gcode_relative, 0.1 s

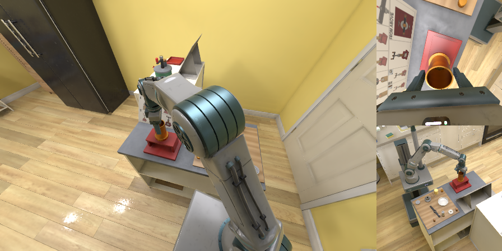R 335 488 984, 0 0 -100, -88 -48 0, 71. Camera -4 181 1465, 62 26 -74, 39 -92 0

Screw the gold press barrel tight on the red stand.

G91 G1 X-0.2 Y-0.3 Z-0.4 A0.0 B0.0 C3.5 S70.8
